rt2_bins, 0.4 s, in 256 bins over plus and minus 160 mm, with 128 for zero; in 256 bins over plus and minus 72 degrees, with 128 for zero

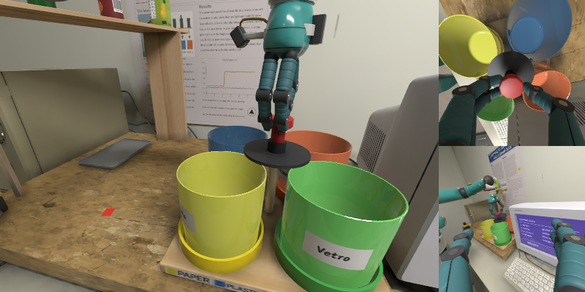R 347 -343 304, 54 84 -7, 83 -55 -14, 126, tips 0 -75 146, 12 74 147, -12 74 147. L 495 115 203, 1 -1 -100, 100 -2 1, 31, tips 0 25 145, 12 -23 146, -12 -23 146. Base. Head 30 23. Camera 189 47 282, 80 46 -39, 50 -86 0

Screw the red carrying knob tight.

0 128 128 128 128 128 128 0 128 128 128 128 128 128 128 128 128 128 129 128 129 128 43 222 128 128 128 128 128 128 128 128 128 128 128 128 128 128
